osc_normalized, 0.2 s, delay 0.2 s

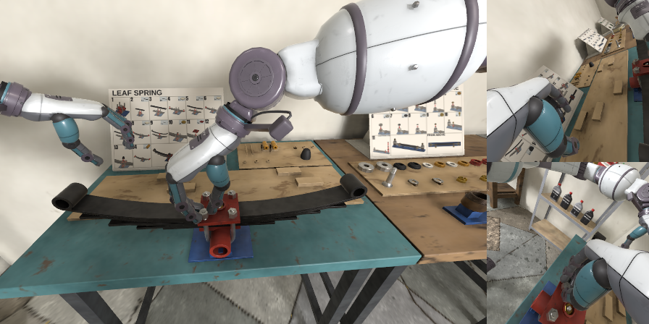R 544 54 122, -1 -2 -100, -15 99 -1, 6, tips 19 42 152, 34 71 155, 9 66 153. L 719 298 170, 17 -20 -96, -63 73 -26, 57, tips 21 -19 153, 30 -97 155, 6 -96 155. Base. Head -4 31. Camera 272 -7 391, 85 -6 -52, -7 -100 0

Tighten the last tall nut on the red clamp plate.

[0.002, 0.000, 0.001, 0.001, -0.010, -0.279, 1.00, 0.012, 0.001, -0.002, 0.000, 0.000, 0.000, 0.000, 0.000, 0.000, 0.000, 0.000, 0.000, 0.000, 0.000, 0.000, 0.05, 0.000, 0.000, 0.000, 0.000, 0.000, 0.000, 0.000, 0.000, 0.000, 0.000, 0.000, 0.000, 0.000, 0.000]
